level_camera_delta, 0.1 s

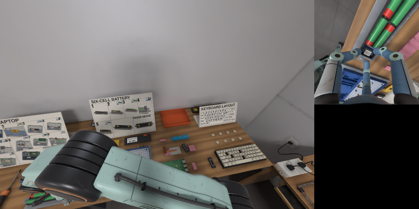R -414 707 107, -3 100 3, -18 -3 98, 33, tips 0 -23 147, 23 14 148, -20 12 147. Base. Camera 754, 0 70 72, 100 0 0

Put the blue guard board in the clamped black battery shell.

R506468503500500500499t500500500i499499500m500500500 B500500500
